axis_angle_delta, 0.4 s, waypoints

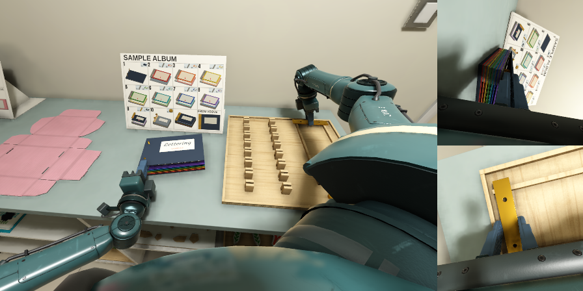R 373 -738 32, -25 -28 -93, -76 65 0, 27. L 526 -66 51, 88 -48 -8, 7 -4 100, 2. Base. Head -36 44. Camera 96 -48 485, 58 -42 -70, -59 -81 0

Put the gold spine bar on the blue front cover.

right position: 0.0 -0.2 5.1; gripper: 1.9
left position: 0.0 0.0 0.0; rotation: -0.96 -0.25 -0.08 0.2; gripper: 0.0
base: 0.0 0.0 0.0
